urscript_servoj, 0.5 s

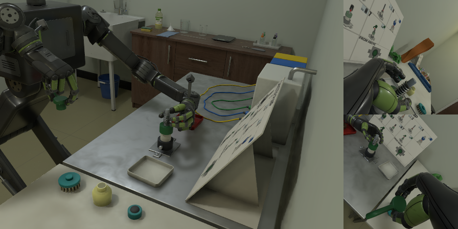R joints 69 75 -42 144 -100 88 -130, 341 -232 224, -1 0 -100, 97 26 -1, 31, tips 15 23 124, 24 67 126, 6 69 125, -10 43 56, -22 42 51. L joints 44 23 -44 59 139 -57 -9, 547 15 114, -42 -91 0, -90 42 -6, 42, tips 15 -18 124, 24 -75 125, 6 -76 126, -10 -40 63, -21 -38 58. Torso joints 375. Base. Camera 910 -747 563, -37 81 -46, 89 45 7
servoj([1.1978, 1.3085, -0.7271, 2.5117, -1.7368, 1.5290, -2.2606]) # right
rq_move(174) # right
set_thumb([0.015, 0.023, 0.124]) # right
set_index([0.024, 0.067, 0.126]) # right
set_middle([0.006, 0.069, 0.125]) # right
set_ring([-0.010, 0.043, 0.056]) # right
set_little([-0.022, 0.042, 0.051]) # right
servoj([0.7745, 0.3960, -0.7761, 1.0367, 2.4217, -1.0003, -0.1635]) # left
rq_move(142) # left
set_thumb([0.015, -0.018, 0.124]) # left
set_index([0.024, -0.075, 0.125]) # left
set_middle([0.006, -0.076, 0.126]) # left
set_ring([-0.010, -0.040, 0.063]) # left
set_little([-0.021, -0.038, 0.058]) # left
set_torso([0.375])
set_base([0.000, 0.000, 0.0000])

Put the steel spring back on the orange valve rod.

servoj([1.2049, 1.2628, -0.7396, 2.4929, -1.7531, 1.5459, -2.2651]) # right
rq_move(214) # right
set_thumb([0.017, 0.041, 0.120]) # right
set_index([0.022, 0.058, 0.123]) # right
set_middle([0.006, 0.060, 0.122]) # right
servoj([0.7896, 0.3990, -0.7677, 1.0056, 2.4256, -1.0300, -0.1651]) # left
set_ring([-0.010, -0.040, 0.066]) # left
set_little([-0.021, -0.040, 0.059]) # left
set_base([0.000, 0.000, -0.0001])
